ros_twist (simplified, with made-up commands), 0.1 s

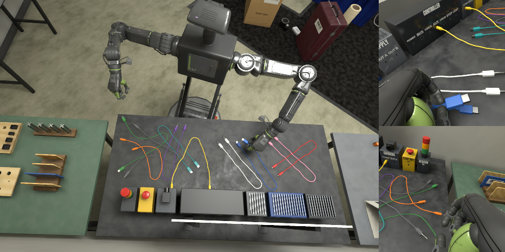R 359 -347 231, 4 38 -93, 100 -7 1, 4, tips 17 33 106, 18 61 108, 6 44 74, -10 40 66, -21 39 59. L 361 384 69, -7 -36 -93, -98 20 0, 0, tips 17 -37 106, 19 -52 108, 7 -44 64, -10 -41 57, -21 -41 52. Base. Camera 867 108 1258, -40 -7 -92, -29 96 6

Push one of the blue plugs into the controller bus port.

right_twist: {linear: {x: 0.000, y: 0.000, z: 0.000}, angular: {x: 0.00, y: 0.00, z: 0.00}}
right_gripper: {position: 0.004}
right_thumb: {thumb_x: 0.000, thumb_y: 0.000, thumb_z: 0.000}
right_index: {index_x: 0.000, index_y: 0.000, index_z: 0.000}
right_middle: {middle_x: 0.000, middle_y: 0.000, middle_z: 0.000}
right_ring: {ring_x: 0.000, ring_y: 0.000, ring_z: 0.000}
right_little: {little_x: 0.000, little_y: 0.000, little_z: 0.000}
left_twist: {linear: {x: 0.081, y: -0.037, z: 0.035}, angular: {x: -0.03, y: -0.02, z: 0.80}}
left_gripper: {position: 0.000}
left_thumb: {thumb_x: 0.000, thumb_y: 0.000, thumb_z: 0.000}
left_index: {index_x: 0.000, index_y: 0.000, index_z: 0.000}
left_middle: {middle_x: 0.000, middle_y: 0.000, middle_z: 0.000}
left_ring: {ring_x: 0.000, ring_y: 0.000, ring_z: 0.000}
left_little: {little_x: 0.000, little_y: 0.000, little_z: 0.000}
cmd_vel: {linear: {x: 0.000, y: 0.000}, angular: {z: 0.00}}
